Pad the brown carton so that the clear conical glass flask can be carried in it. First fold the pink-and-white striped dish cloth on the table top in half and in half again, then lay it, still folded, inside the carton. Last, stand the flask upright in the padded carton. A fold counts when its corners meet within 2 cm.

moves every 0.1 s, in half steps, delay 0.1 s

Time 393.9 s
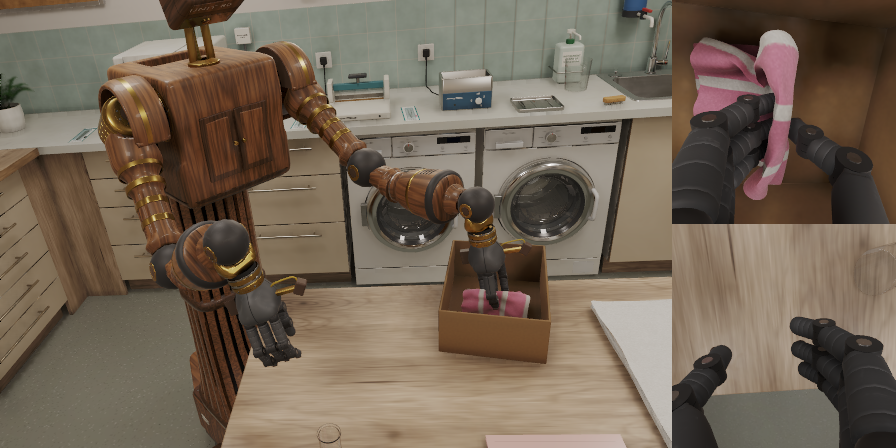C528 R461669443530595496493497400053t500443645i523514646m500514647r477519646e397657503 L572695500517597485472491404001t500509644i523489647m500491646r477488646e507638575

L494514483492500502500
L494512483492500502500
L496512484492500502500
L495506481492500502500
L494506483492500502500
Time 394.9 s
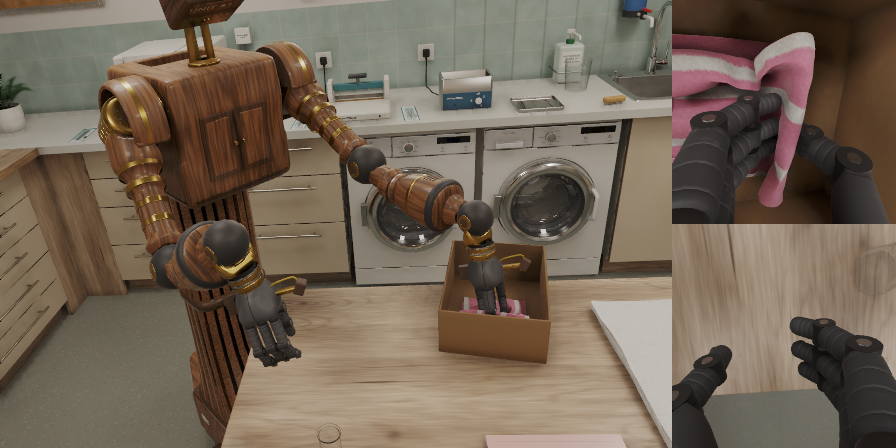C528 R461669443530595496493498400053t500443645i523514646m500514647r477519646e397657503 L569700492514595474473478406001t500509645i523489647m500491646r477488646e508636574

L500498500
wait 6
Lt500505499i500497500m500495501r500497500
Lt500508501
Lt500510502i500497500m500495501
Lt500511502
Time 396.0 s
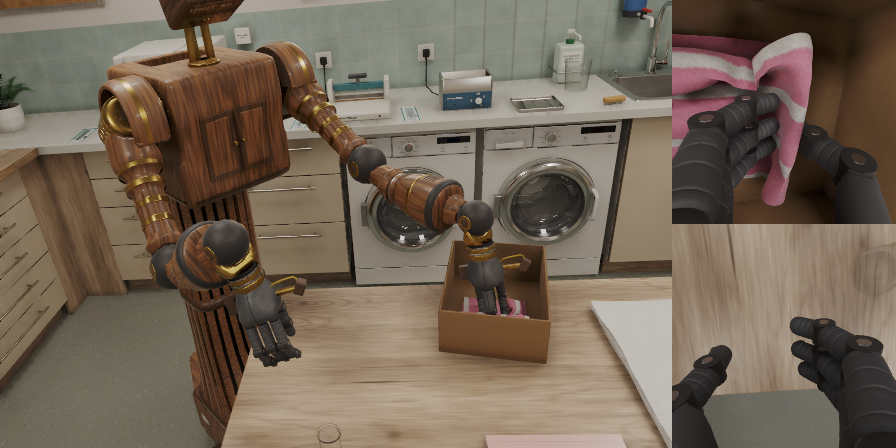C528 R461669443530595496493498400053t500443645i523514646m500514647r477519646e397657503 L569700492514595474473478406010t500515645i523486647m500487646r477486646e508636574

Lt500511502
Lt500510501
Lt500510501
Lt500509500
Lt500509500
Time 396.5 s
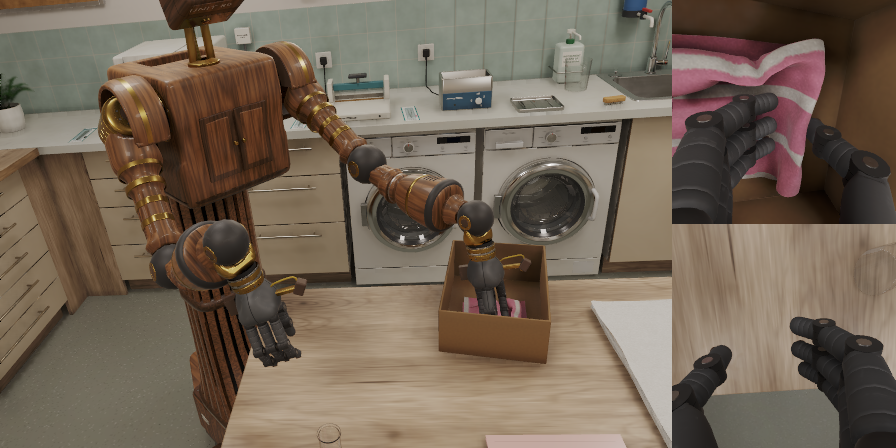C528 R461669443530595496493498400053t500443645i523514646m500514647r477519646e397657503 L569700492514595474473478406025t500529647i523486647m500486647r477486646e508636574

Lt500509500
Lt500509500
Lt500509499
Lt500509499
Lt500509499
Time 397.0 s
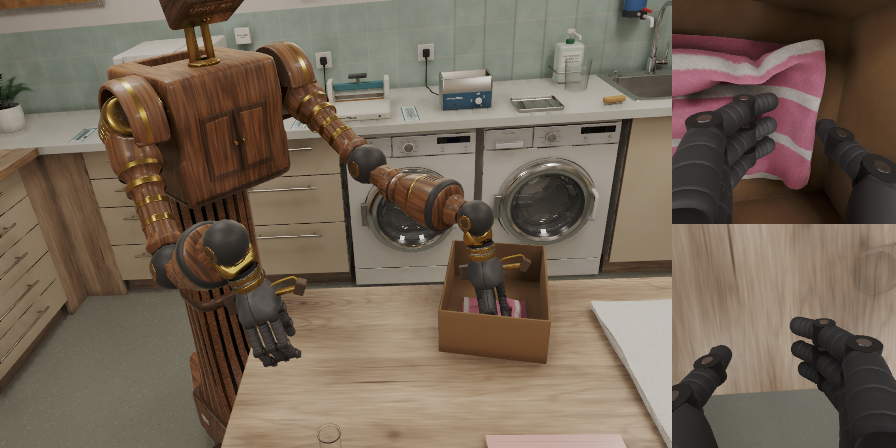C528 R461669443530595496493498400053t500443645i523514646m500514647r477519646e397657503 L569700492514595474473478406036t500540646i523486647m500486647r477486646e508636574

Lt500508499
Lt500506499
hold
hold
L501480505503500499500
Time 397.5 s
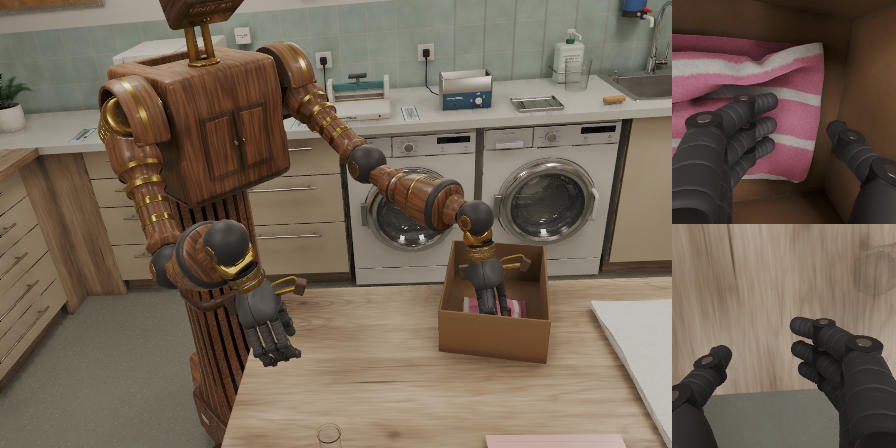C528 R461669443530595496493498400053t500443645i523514646m500514647r477519646e397657503 L569700492514595474473478406045t500549645i523486647m500486647r477486646e508636574

L504462514505500499500
L505454524506500497500
L506454534508500495500
L506462545510500492500
L507474555511498490500
